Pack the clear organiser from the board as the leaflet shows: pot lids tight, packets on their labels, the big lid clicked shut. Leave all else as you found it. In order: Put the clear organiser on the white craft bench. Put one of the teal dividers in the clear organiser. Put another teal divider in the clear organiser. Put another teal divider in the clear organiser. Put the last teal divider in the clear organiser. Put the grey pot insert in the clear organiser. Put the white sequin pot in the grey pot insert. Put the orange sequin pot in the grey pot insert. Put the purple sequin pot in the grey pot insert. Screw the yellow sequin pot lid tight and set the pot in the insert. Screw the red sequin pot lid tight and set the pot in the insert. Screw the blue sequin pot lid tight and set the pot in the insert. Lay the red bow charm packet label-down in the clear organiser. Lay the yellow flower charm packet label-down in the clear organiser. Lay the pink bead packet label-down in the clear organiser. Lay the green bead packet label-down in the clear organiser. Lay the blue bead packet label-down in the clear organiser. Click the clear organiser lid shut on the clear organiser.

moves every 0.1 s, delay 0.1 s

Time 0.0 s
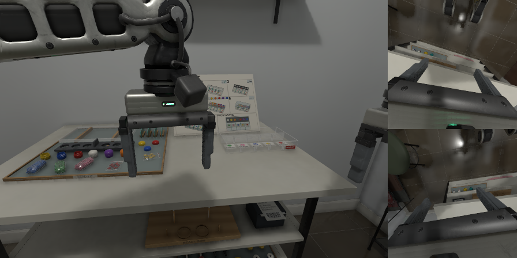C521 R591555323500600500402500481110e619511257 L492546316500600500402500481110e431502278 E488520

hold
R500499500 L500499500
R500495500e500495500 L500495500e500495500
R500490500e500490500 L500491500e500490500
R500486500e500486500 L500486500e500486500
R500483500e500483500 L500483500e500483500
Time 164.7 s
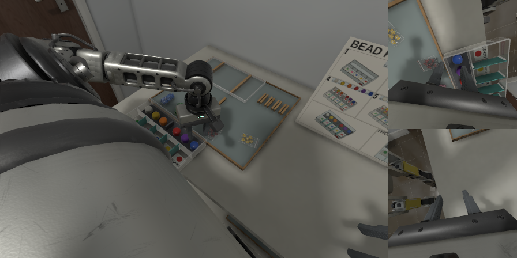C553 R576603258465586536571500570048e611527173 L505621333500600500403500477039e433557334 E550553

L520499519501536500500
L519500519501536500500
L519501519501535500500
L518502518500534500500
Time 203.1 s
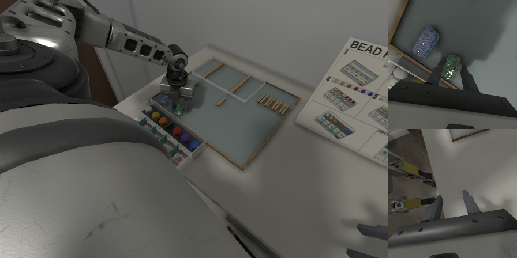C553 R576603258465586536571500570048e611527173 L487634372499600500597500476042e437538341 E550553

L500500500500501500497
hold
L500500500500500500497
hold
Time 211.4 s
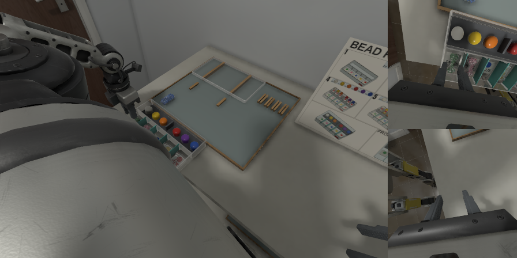C553 R576604258465586536571500570048e611528174 L447623357500600501573500432025e405525315 E550553

L535496536500501500500
L536498538500501500500
L535501537500501500500
L532504534
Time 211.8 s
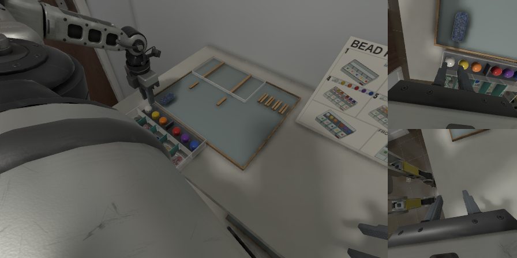C553 R577603258465586536571500570048e611527173 L462620373500600500572499431025e415529327 E550553

L524507526501501500500
L516508517
L507505508
L502502502
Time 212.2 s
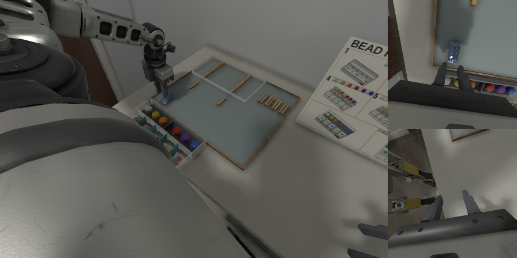C553 R576603258465586536571500570048e611527173 L471623382500600500571500430025e427533336 E550553

hold
hold
L505505507500498500516
L510510512500495500500
L509517510e520505511
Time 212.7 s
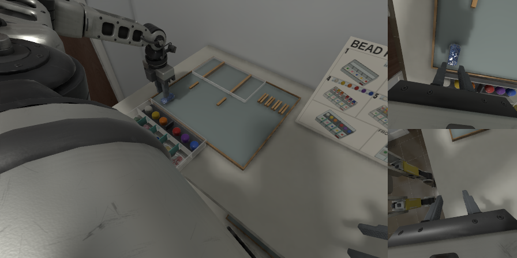C553 R577603258465586536571500570048e611527173 L472624384500600500572500431042e429534337 E550553

L504520504
L501517502
L499513500
L500507500
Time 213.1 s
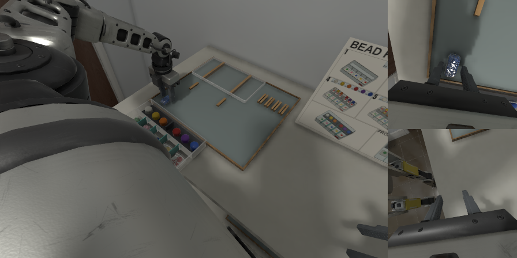C553 R576603258465586536571500570048e611527173 L474632386500600500574500433041e436537341 E550553

hold
hold
hold
L500500500500499500497
hold
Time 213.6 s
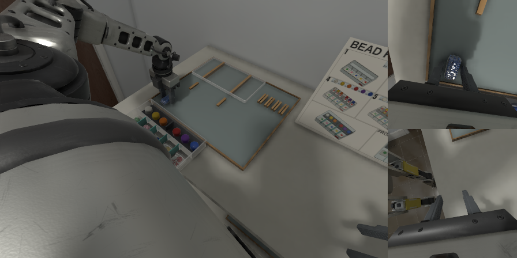C553 R576603258465586536571500570048e611527173 L474634386500600500574500433041e436537341 E550553

L500500500500500500497
hold
L500500500500500500497
hold
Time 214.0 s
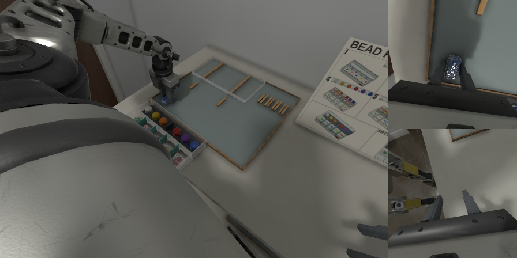C553 R576603258465586536571500570048e611527173 L474634386500600500574500433036e436537341 E550553

L500500500500500501497
hold
L500500500500500500497
hold
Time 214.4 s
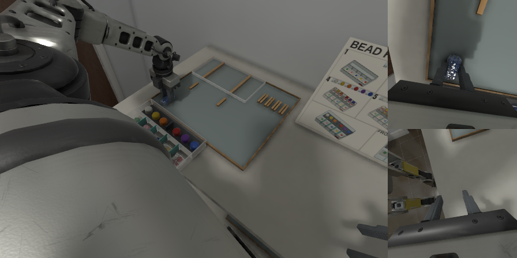C553 R576603258465586536571500570048e611527173 L475634386500600500574501433030e437537341 E550553

L499500500500500500497
hold
L500500500500500500497
hold
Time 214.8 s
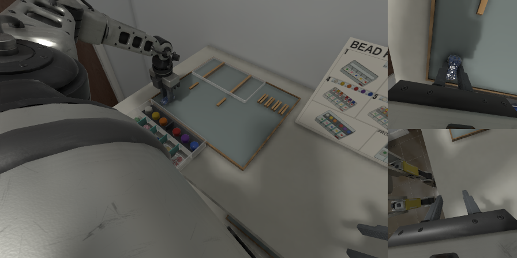C553 R576603258465586536571500570048e611527173 L474634386500600500574500433024e436537341 E550553

L500500500500500500497
hold
L500500500500500500497
hold
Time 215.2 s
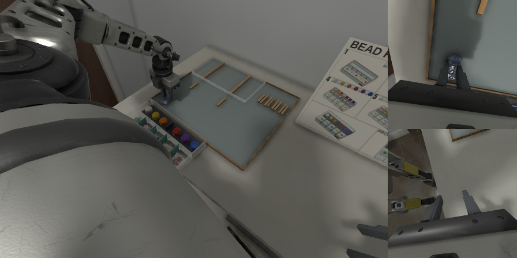C553 R576603258465586536571500570048e611527173 L474634386500600500574500433018e436537341 E550553

L500500500500500500497
hold
L500500500500500500497
hold
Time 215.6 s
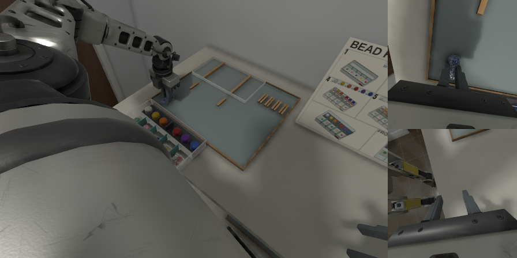C553 R576603258465586536571500570048e611527173 L474634386500600500574500433013e436537341 E550553

L500500500500500500497
hold
L500500500500500500497
hold
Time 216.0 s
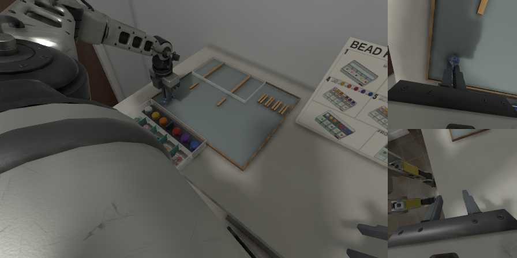C553 R576603258465586536571500570048e611527173 L474634386500600500574500433005e436537341 E550553

hold
hold
hold
L500500500500500500507
